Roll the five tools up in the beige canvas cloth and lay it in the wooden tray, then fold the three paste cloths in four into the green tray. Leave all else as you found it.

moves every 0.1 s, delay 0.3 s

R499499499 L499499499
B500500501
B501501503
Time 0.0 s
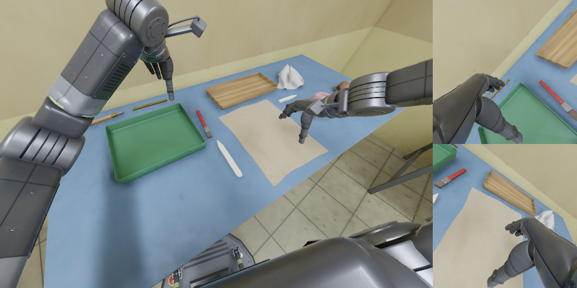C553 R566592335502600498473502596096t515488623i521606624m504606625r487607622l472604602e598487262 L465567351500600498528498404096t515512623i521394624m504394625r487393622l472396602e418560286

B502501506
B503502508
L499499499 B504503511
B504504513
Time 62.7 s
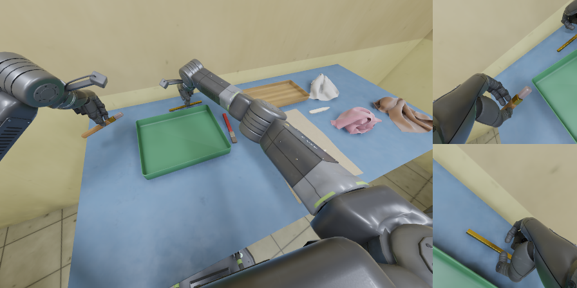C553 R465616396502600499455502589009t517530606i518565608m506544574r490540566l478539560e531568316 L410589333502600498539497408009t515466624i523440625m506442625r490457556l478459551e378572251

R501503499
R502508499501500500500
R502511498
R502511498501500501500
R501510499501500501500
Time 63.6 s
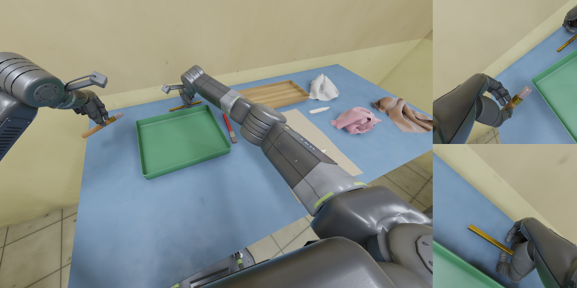C553 R465621396502600500455501589009t517530606i518565608m506544574r490540566l478539560e532572316 L410589333502600498539497408009t515466624i523440625m506442625r490457556l478459551e378572251

Lt504484494m500505498
hold
Rt500505500i500495500
hold
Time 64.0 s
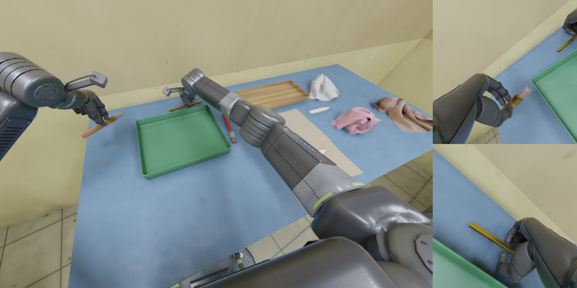C553 R465623396502600500455500589009t517530606i518564607m506544574r490540566l478539560e532572315 L410589333502600498539497408009t515466624i523440625m506442625r490457556l478459551e378572251

hold
Ri500495500
hold
Rt500501500i500495500
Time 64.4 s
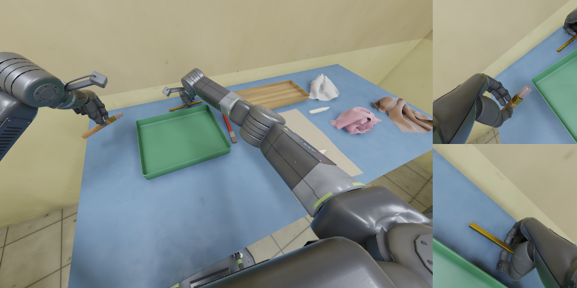C553 R465623396502600500455500589003t517534606i518560608m506544574r490540566l478539560e532572315 L410589333502600498539497408009t515466624i523440625m506442625r490457556l478459551e378572251

Rt500502500i500501500
Rt501501500
Rt501502498i501496498r500500499l501500499
Rt501507496i502490496m500500497r500500497l501500497
Rt501510494i502487493
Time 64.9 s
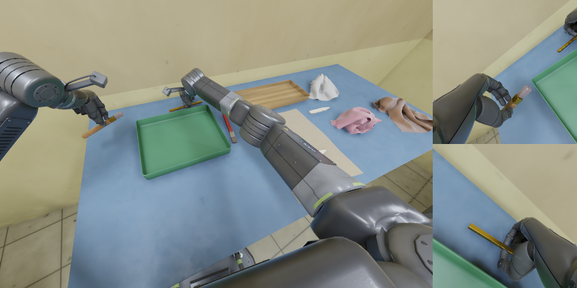C553 R465623396502600500455500589000t517535606i518558608m506544574r490540566l478539560e532572315 L410589333502600498539497408009t515466624i523440625m506442625r490457556l478459551e378572251

Ri502489494m500500497r500500497
Rt501512494i500489493m500500497r500500497l501500497
Ri496490494m500500497
R501496499m500500497r500500497
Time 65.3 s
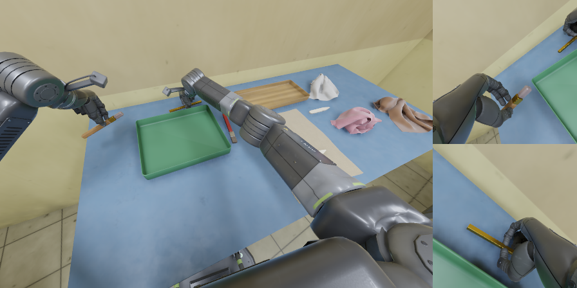C553 R465623396502600500455500589000t518536605i523555607m506544571r490540564l479539557e532572315 L410589333502600498539497408009t515466624i523440625m506442625r490457556l478459551e378572251

R502493499t503512494i498489493m500500497r500500497l500500498
R502490500 Lt502484495
R502490500m500500497r500501497l500501498
R501490499
